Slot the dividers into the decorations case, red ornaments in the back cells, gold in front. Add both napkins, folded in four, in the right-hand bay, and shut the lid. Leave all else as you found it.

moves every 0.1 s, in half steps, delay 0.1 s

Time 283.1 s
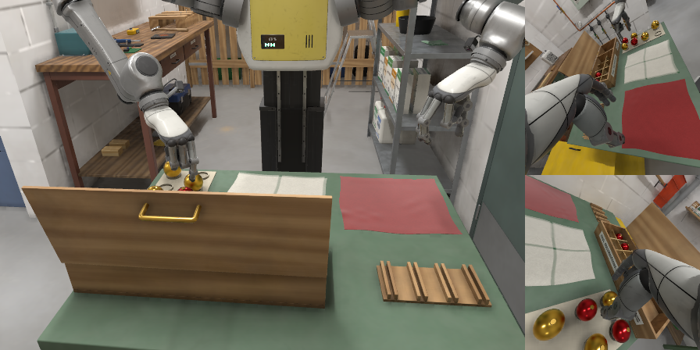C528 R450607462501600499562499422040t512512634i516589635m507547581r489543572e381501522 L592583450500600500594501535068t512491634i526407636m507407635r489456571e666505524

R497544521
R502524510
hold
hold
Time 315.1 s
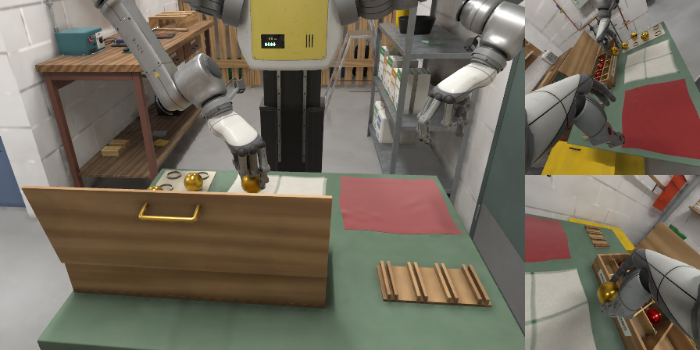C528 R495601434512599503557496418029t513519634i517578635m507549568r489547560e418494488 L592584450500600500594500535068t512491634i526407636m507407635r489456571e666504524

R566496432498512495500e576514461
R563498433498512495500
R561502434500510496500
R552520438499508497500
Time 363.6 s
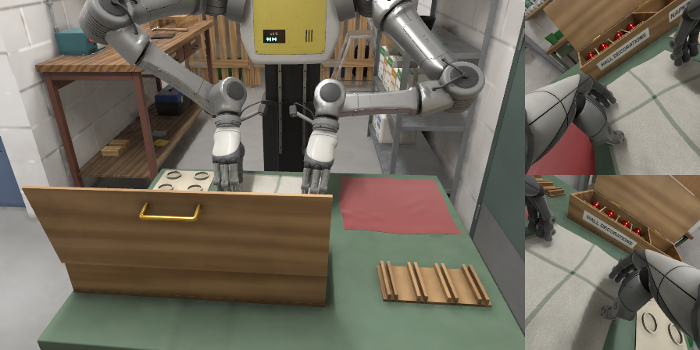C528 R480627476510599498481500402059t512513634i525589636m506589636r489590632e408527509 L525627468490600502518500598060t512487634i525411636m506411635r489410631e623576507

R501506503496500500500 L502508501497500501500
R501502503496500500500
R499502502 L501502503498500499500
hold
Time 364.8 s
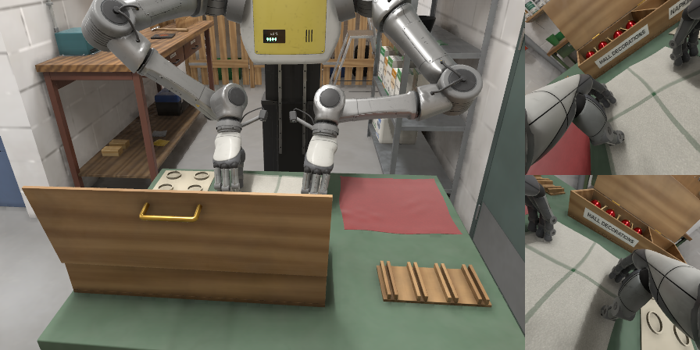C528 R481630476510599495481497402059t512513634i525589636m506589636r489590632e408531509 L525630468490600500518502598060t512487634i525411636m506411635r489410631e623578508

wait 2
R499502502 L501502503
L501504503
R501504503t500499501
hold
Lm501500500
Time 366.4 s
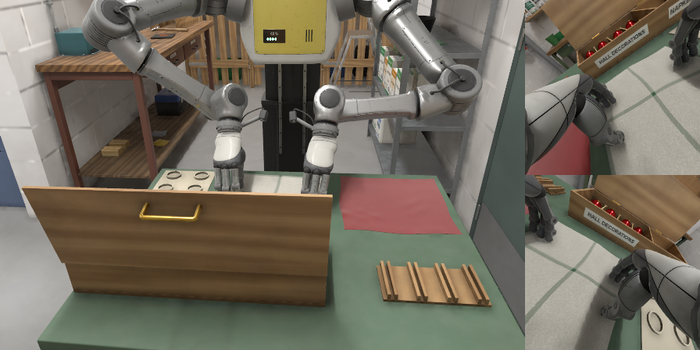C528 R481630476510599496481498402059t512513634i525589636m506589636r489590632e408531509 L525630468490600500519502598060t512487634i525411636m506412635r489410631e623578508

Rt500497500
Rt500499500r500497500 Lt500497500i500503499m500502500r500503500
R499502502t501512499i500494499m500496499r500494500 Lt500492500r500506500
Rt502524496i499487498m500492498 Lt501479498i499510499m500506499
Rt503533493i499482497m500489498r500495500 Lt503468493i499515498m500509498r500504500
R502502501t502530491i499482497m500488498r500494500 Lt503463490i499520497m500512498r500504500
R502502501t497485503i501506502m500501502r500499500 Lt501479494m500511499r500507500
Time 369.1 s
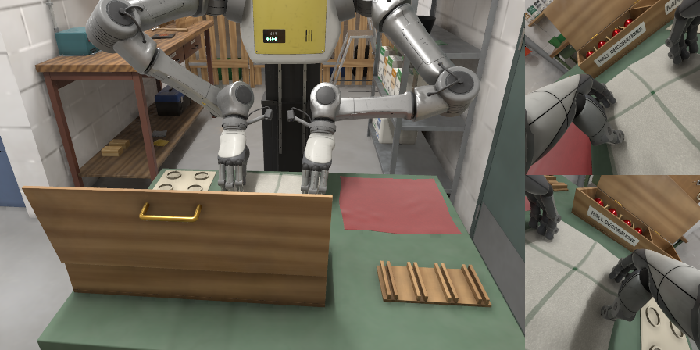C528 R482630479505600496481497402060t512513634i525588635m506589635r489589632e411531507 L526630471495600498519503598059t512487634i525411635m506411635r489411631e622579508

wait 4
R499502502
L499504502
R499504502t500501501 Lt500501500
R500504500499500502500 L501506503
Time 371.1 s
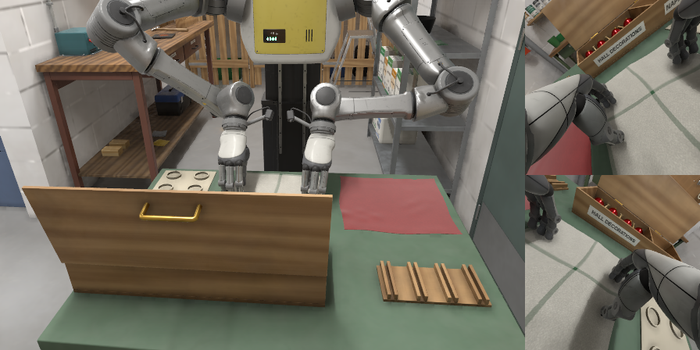C528 R482630479504600496481497402054t513516634i525585635m506588635r489585632e411531507 L526630471495600499519502598051t513482633i525416635m506414635r489415631e621579508

Rt500498500i500502500m500499500r500502500 Lt498509502i500495501m500499501r500497500
Lt496520503m500496501
Li501489501m500494502
Lt497516501
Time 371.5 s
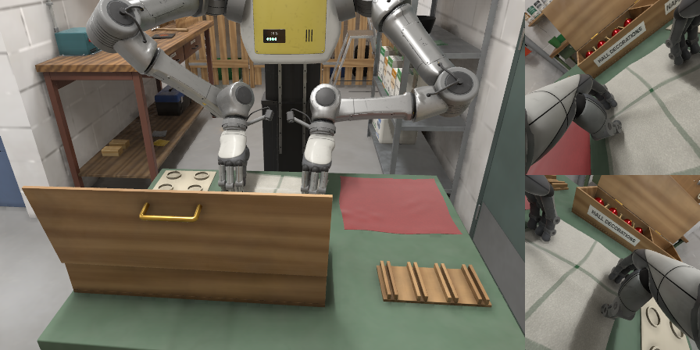C528 R482630479504600496481497402054t513516634i525586635m506586635r489586632e411531507 L525630471495600498519503598043t514475633i524416636m506415635r489414631e621580508

R501506503 Lt498513500m500499500
Lt498512500m500501499
Lt498510500
R499504502t500500501i500499500m500499500r500499500 L501508503t499504501i500501500m500501500r500501500
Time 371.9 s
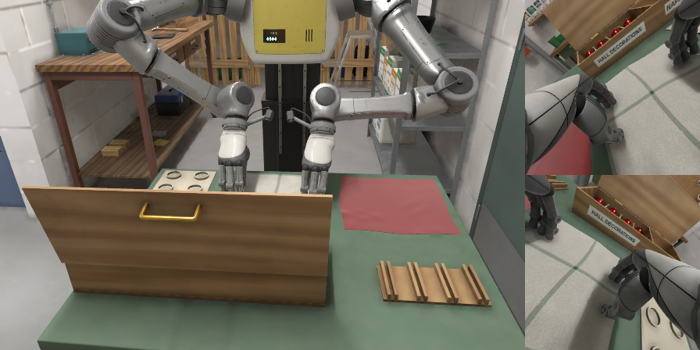C528 R482630479504600496481497402054t513516634i525586635m506586635r489586632e411531507 L525630471495600498519503598054t513485633i525414635m506414635r489413631e621579508

Rt500502500r500496500 Lt500498500r500504500
Rt501510499i500495500m500497500r500495500 Lt501484499i500508500m500504500r500506500
Rt500502500i500498500m500498500r500499500 Lt502472495i499514498m500507499
Rt500507500i500496500m500498500r500498500 L502506501t504462490i499519496m500510497r500503500
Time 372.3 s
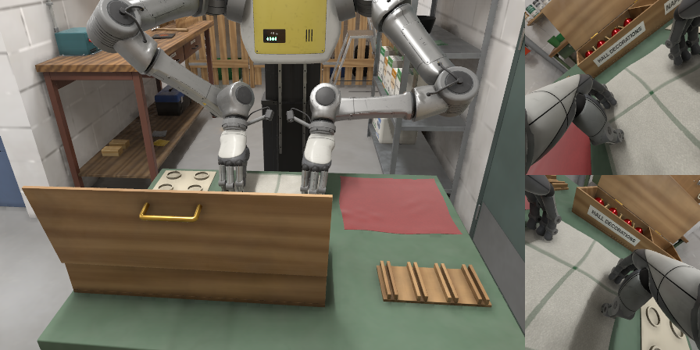C528 R482630480504600496481497402047t514520633i525583635m506584635r489582632e411531507 L525630471495600499519502598040t514476633i525422635m506417635r489418631e621579508

R500504500t500499500i500500501r500499500 Lt503468490i499518496m500512498r500505500
Rt500502500i500499500r500498500 L501504503t500488497i499509498r500508500
Rt501513498i500493499m500496499r500495500 L501504503t497506504i500500501m500505501r500509500
Rt500501500i500499499m500498500r500500499 Lt496512506i500497502r500508500
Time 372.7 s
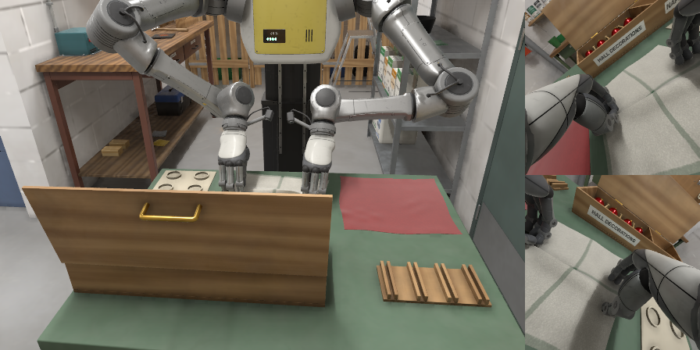C528 R482630479504600496481497402044t514521634i525581635m506582635r489581632e411531507 L525631471495600498519503598001t519450627i523436632m506429632r489426631e621580509

Rt500507500i500495500m500498500r500498500 L499504502t497512505i501497502m500501502r500507500
R499504502t499494501i500503501m500501501r500503500 L501506503t498509503i501497502m500500502
Rt499493501 L501508503t498508503r500503500
Rt499496501i500501500m500499500r500499500
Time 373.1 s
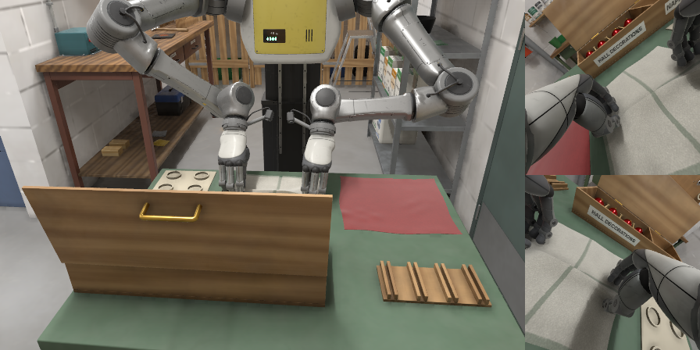C528 R482630479504600496481497402040t514525633i525580636m506581635r489581631e411531507 L525630470494600497519504598010t517458631i524434634m506430633r489433631e621580509

R501506503t500499501i500498500m500499500r500496500 L500508504t498509503i500496501m500498502r500499500
Rt500506499i500494499m500498499r500493500 Lt497514503i501492501m500494502r500493500
Rt501512498i500491499m500496499 Lt497518503i501489501m500492501r500489500
Rt499497501i500501500m500499500r500502500 L501508503t497519503i501490501m500491502r500489500
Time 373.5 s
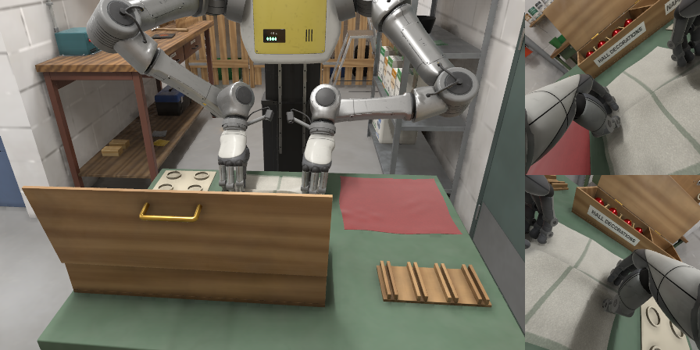C528 R482630480504600496481497402032t515528633i525575635m506579635r489575631e411531507 L525630471494600497519504598016t517461631i525428635m506428634r489427631e621580509

R500498500500500500500 L500500500500500500500t496521503i500491501m500491502
Rt498489502m500501501 Lt496521503m500493502
Rt498491501 Lt497518502i500499500m500497500
Lt498514501i500501500m500501500
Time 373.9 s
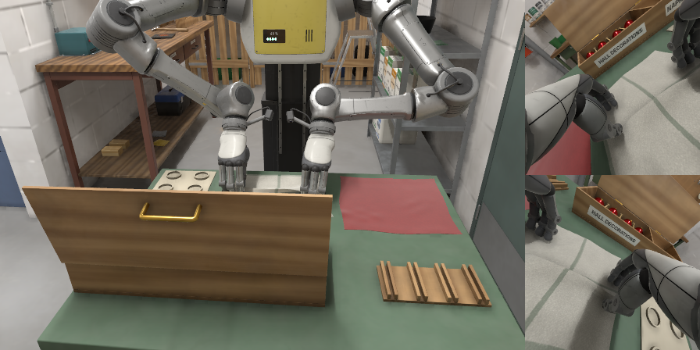C528 R482630479504600497481497402040t514523634i525578635m506579635r489579631e411531507 L525629470494600498519503598042t514477634i525420636m506419636r489420631e621580508

Rt499495500 Li500502500
hold
Lt499505500
Rt500499500i500499500m500499500r500499500 Lt499505500i500498500m500498499r500498500
R501502503t501505500i500496500m500495500r500495500 L503496504
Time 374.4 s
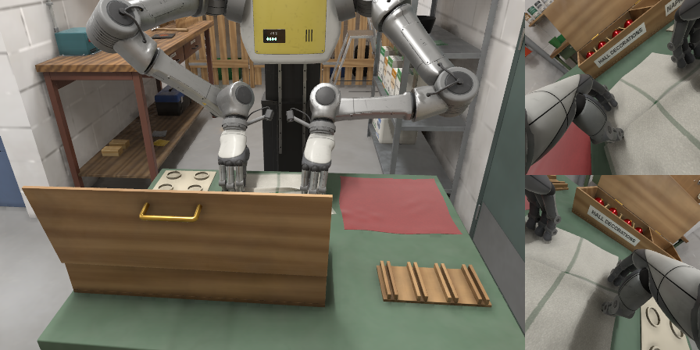C528 R482630479504600496481497402043t513520634i525578635m506579635r489579631e411531507 L525629470494600498519503598045t513483634i525421636m506421636r489420631e621580508

Ri500495500m500495500 L503484504i500497500m500497500r500498500
Rt501506500i500495500m500495500r500495500 L501472503t499504500i500495500m500496500r500496500
Rt501505500i500495500m500495500r500495500 L499466502t500497500i500496500
Rt501505500i500495500m500495500r500495500 L499470502t500499500i500494500m500494500r500494500
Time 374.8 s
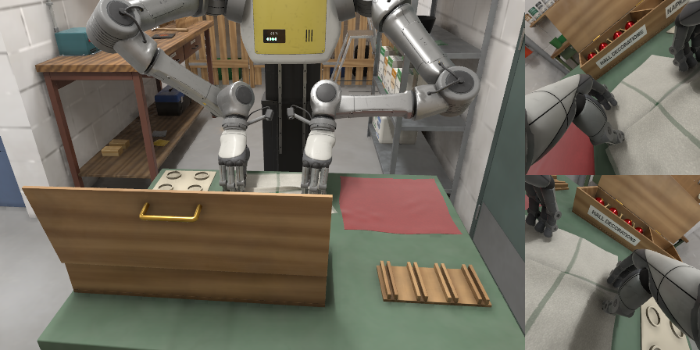C528 R482630480504600497481498402034t514524634i525573635m506573636r489574631e411531507 L525626471494600498519503598055t512488634i525417636m506417635r489417631e622578507

Rt501505500i500495500m500495500r500495500 L499474502t500499500i500495500m500495500r500495500
Rt501505500i500495500m500494500r500495500 L499484502
Rt501505500i500495500m500494500r500495500
Rt501505500i500495500m500494500r500495500
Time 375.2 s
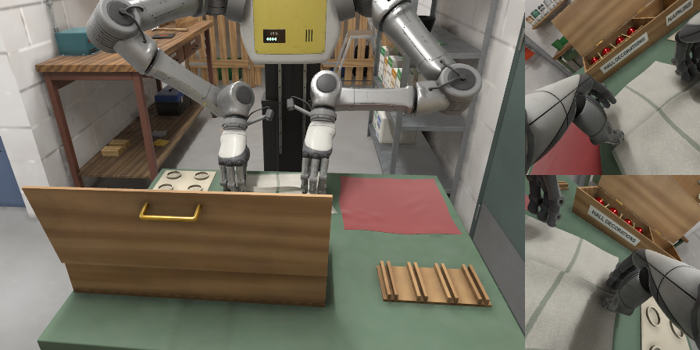C528 R482630480504600497481498402024t515527634i525568635m506568636r489568632e411531507 L525622471494600497518504598058t513486634i525412636m506412635r489412631e622577507

Rt501505500i500495500m500494500r500494500
Rt501506500i500495500m500494500r500494500
Rt501506500i500495500m500494500r500494500
Rt501506500i500495500m500494500r500494500
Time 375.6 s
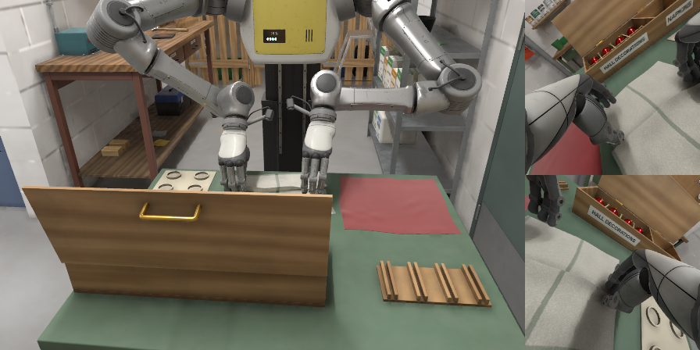C528 R482630479504600497481497402010t516534634i525561636m506559636r489560632e411531507 L525622471494600498519503598059t512486634i525411636m506412635r489411631e621577506

Rt501506500i500495500m500495500r500494500
Rt501506500i500494500m500495500r500494500
Rt501506500i500494499m500496500
Rt501507500
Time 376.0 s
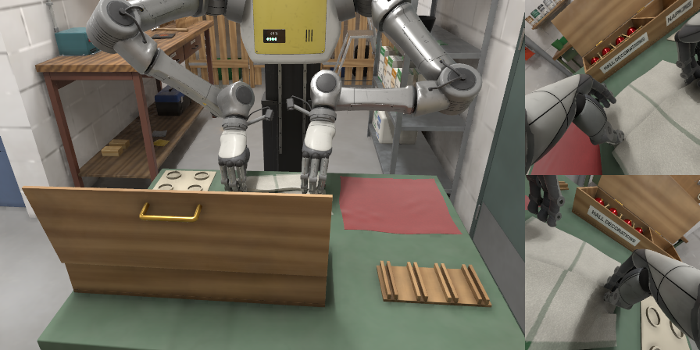C528 R482630479504600496481497402000t517539635i525555636m506553636r489553632e411531507 L525622471494600498519503598059t512486634i525411636m506412635r489411631e621577506

Rt501507500
Rt502516495i498493497m500495498
R499504502t504532486i495483493m499490495
Rt506545475i492475487m498486492
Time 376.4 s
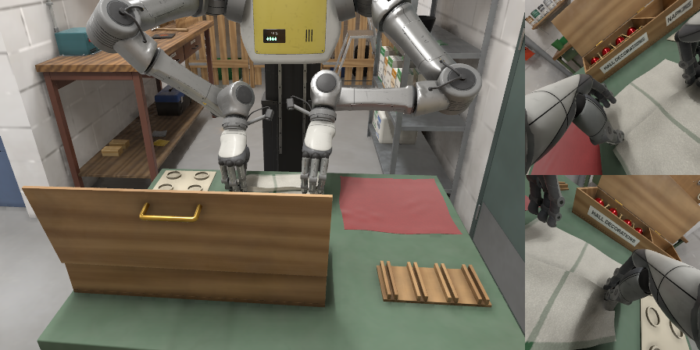C528 R482629479504600496481497402000t517541636i525554636m507553636r489552632e411531507 L525622471494600498519503598059t512486634i525411636m506412635r489411631e621577506

Rt507546474i492475486m498485491
Rt507545474i492476487
Rt506545474m497486492 L497498501
Rt506544475i492476487
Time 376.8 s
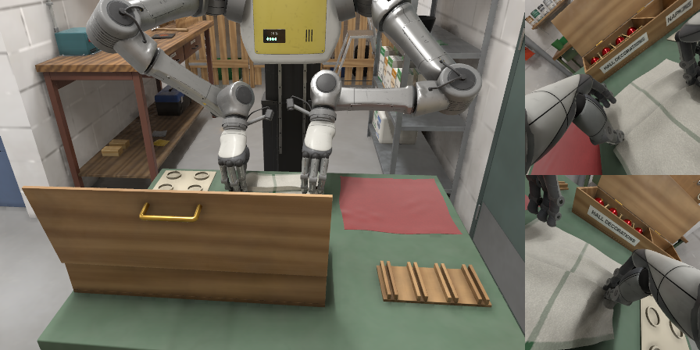C528 R482630479504600496481497402000t517543635i526553635m507553636r489552632e411531507 L525622471494600498519503598059t512486634i525411636m506412635r489411631e621577506

Rt506544475
R499500502t506544475
R499496502t506544475
R499488502t506544475
R499480502t506544475
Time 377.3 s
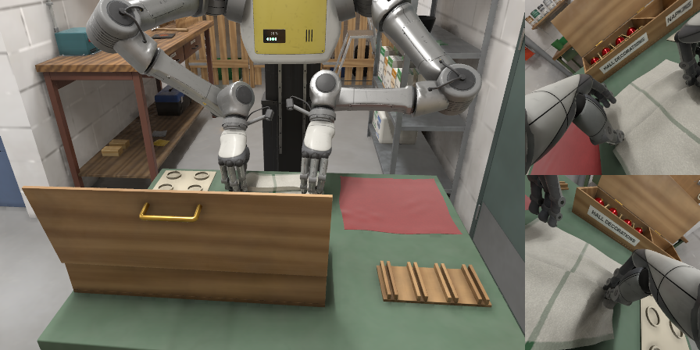C528 R482629479504600496481497402000t517543635i526553635m507553636r489552632e411531507 L525622470494600498519503598059t512486634i525411636m506412635r489411631e621577506

R501476503t506544475
R501474503t506544475
R501476503t506544475e501480498
R500482500t506544475e504484497
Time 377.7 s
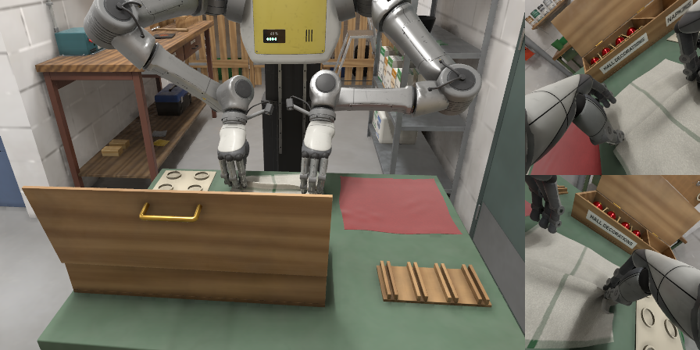C528 R482624479504600496481497402000t517543635i526553635m507553636r489552632e410527507 L525622470494600498519503598059t512486634i525411636m506412635r489411631e621577506

R502488501t506544475e501488498 L502500501
Rt506544475
Rt506544475
Rt506544475
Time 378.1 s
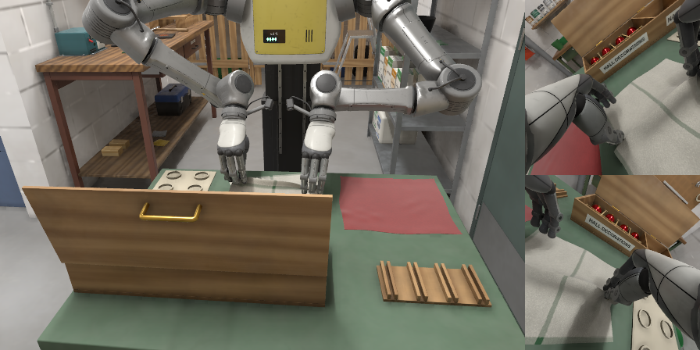C528 R482623479504600496481497402000t517543635i526553635m507553636r489552632e410525507 L525622470494600498519503598059t512486634i525411636m506412635r489411631e621577506

R499500502t506544475
Rt506544475
Rt506544475
Rt506544475
Rt506544475
R501500503t506544475
Rt506544475
Rt506544475
Rt506544475
Rt506544475 Lt500499500
Rt506544475 L501498507500498500500i500502500m500501500r500501500
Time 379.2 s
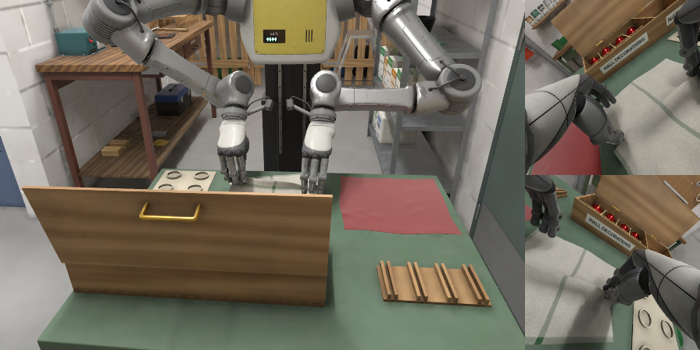C528 R482623479504600496481497402000t517543635i526553635m507553636r489552632e410526507 L525622470494600498519503598059t512486634i525411636m506412635r489411631e621577506

Rt506544475 L501498512500496500500i500500499e496500498
Rt506544475 L502500519500492500500t500499500i500501500r500502500e493506501
Rt506544475 L501502525500488500500t500493499i500503500m500502500r500502500e490514506
Rt506544475 L502502528500486500500t500499500i500502500
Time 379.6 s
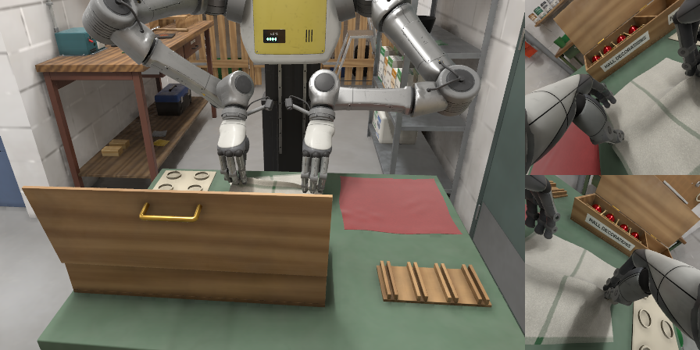C528 R482623479504600496481497402000t517543635i526553635m507553636r489552632e410526507 L525622474494600497513503599055t513484634i525413635m506413635r489413631e620579507

Rt506544475 L504502529500486500500t500494500i500504500m500502500r500502500
Rt506544475 L503506526500488500500t500490499i499506500m500504500
Rt506544475 L502510523501490498500t500501500i500500501m500501500r500501500
Rt506544475 L502518519501494498500t500501500i500501500m500501500r500501500
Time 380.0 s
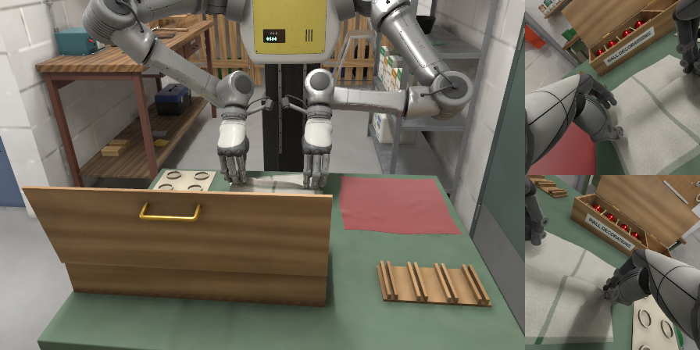C528 R482623479504600496481497402000t517543635i526553635m507553636r489552632e410526507 L526623478494600497505503600044t514477634i524418635m506416635r489415631e619582509

Rt506544475 L500526513500496500500m500502500r500503500
Rt506544475 L503526508t500502500i500500499m500501500r500501500
Rt506544475 L502520505i500499500
Rt506544475 L501512503m500499500
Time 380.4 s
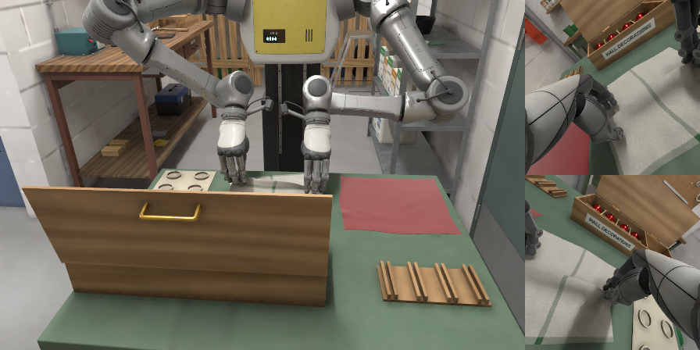C528 R482623479504600496481497402000t517543635i526553635m507553636r489552632e410526507 L526628480495600497502503600048t513481634i525417635m506417635r489416631e618586513

Rt506544475 Lt500501500e498496495
Rt506544475
Rt506544475 L501498503
Rt506544475
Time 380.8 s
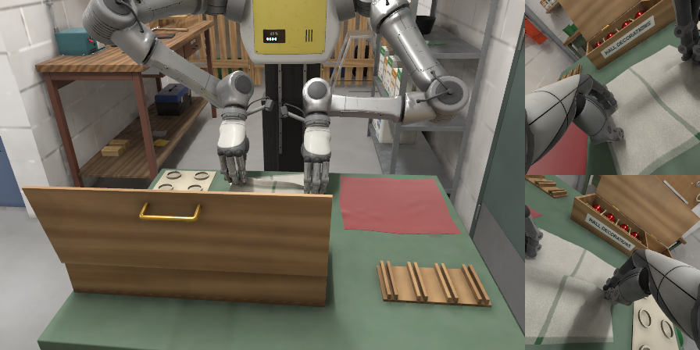C528 R482623479504600496481497402000t517543635i526553635m507553636r489552632e410526507 L526629481495600497502503600049t513482634i525416635m506416635r489416631e618586512

Rt506544475
Rt506544475 Lt500498500i500502500m500502500r500502500
Rt506544475 Lt501495500i500505500m500505500r500505500
Rt506544475 L500500500i500505500
Rt506544475 Lt501496500i500505500m500505500r500505500
Rt506544475 Lt501496500i500505500m500505500r500505500
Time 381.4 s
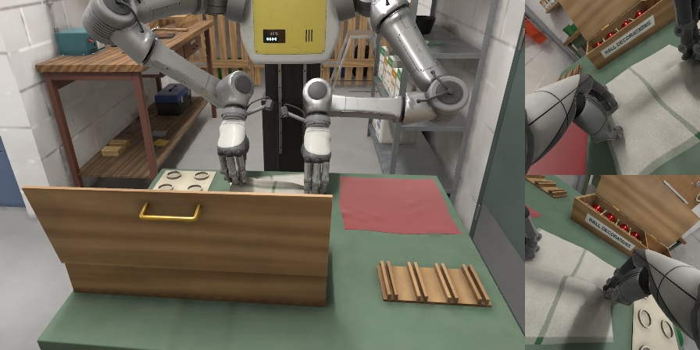C528 R482623479504600496481497402000t517543635i526553635m507553636r489552632e410526507 L526629480495600497502503600040t514477634i525422635m506421635r489421631e618586512

Rt506544475 L501498503i500505500m500505500r500505500
Rt506544475 Lt501496500i500505500m500505500r500505500
Rt506544475 Lt501496500i500505500m500505500r500505500
Rt506544475 Li500505500m500505500r500505500
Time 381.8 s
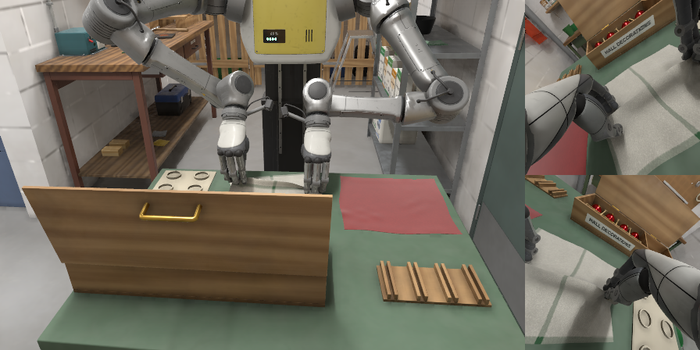C528 R482623479504600496481497402000t517543635i526553635m507553636r489552632e410526507 L526629480495600497502503600029t515473634i525428636m506428635r489427631e618586512

Rt506544475 Lt501496500i500505500m500505500r500505500
Rt506544475 Lt501496500i500505500m500505500r500505500
Rt506544475 Lt501496500i500505500m500505500r500505500
Rt506544475 Lt501496500i500506500m500505500r500505500
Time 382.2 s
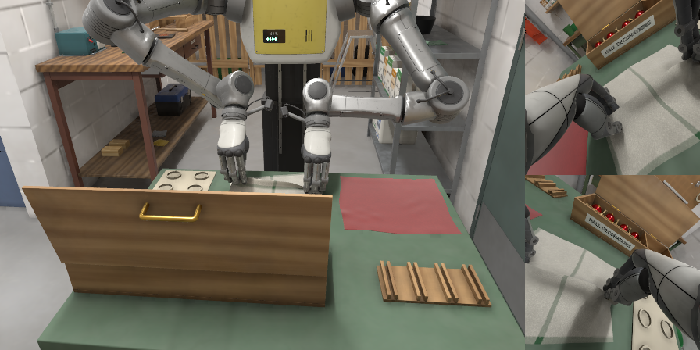C528 R482623479504600496481497402000t517543635i526553635m507553636r489552632e410526507 L526629480495600497502503600018t515469634i525434636m506434635r489433631e618586512

Rt506544475 Lt501496500i500506500m500505500r500505500
Rt506544475 Lt501496500i500506500m500505500r500505500
Rt506544475 Lt501496500i500506500m500505500r500505500
Rt506544475 Lt501496501i500506500m500505500r500505500
